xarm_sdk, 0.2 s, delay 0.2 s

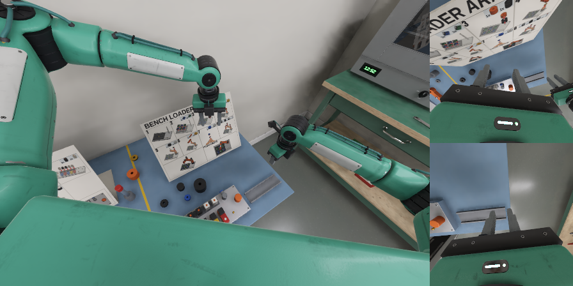R 511 -206 111, 0 0 -100, 68 -73 0, 26. L 555 84 262, 1 -3 -100, 13 -99 4, 53. Base. Camera 129 10 715, 58 8 -81, 14 -99 0
right.set_servo_cartesian([511.3, -206.1, 110.6, -180.0, 0.0, 43.0])
right.set_gripper_position(201)
left.set_servo_cartesian([555.3, 84.2, 261.8, 178.0, -0.3, 7.7])
left.set_gripper_position(410)
base.move(0.0, 0.0, 0.0)

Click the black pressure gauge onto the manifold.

right.set_servo_cartesian([511.2, -206.3, 110.6, -180.0, 0.0, 43.0])
left.set_servo_cartesian([643.3, 141.4, 305.9, 178.7, -3.1, -8.7])
base.move(-0.1, 0.1, 0.0)
